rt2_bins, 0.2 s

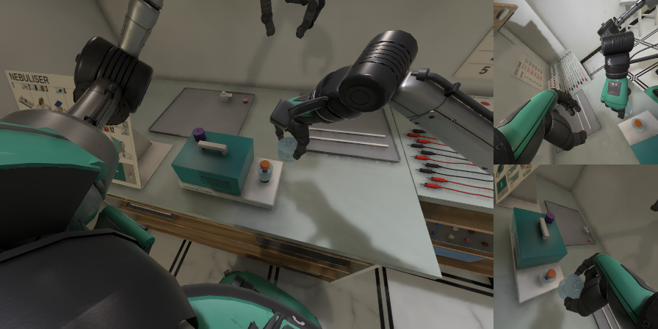R 402 127 992, 0 -1 -100, 54 84 0, 28, tips 14 17 124, 15 75 125, 7 45 63, -10 43 56, -22 42 51. L 494 194 1178, -2 1 -100, -31 95 1, 38, tips 15 -20 124, 24 -73 125, 6 -73 125, -10 -40 66, -22 -39 59. Base. Head 31 46. Camera 121 42 1290, 50 36 -79, 52 -85 -6

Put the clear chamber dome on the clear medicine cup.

0 116 150 117 129 128 133 220 128 128 128 128 128 128 128 128 128 128 128 128 128 128 128 128 128 128 128 128 128 154 128 128 128 128 128 128 128 128 128 128 128 128 128 128 128 128 128 128 128 128
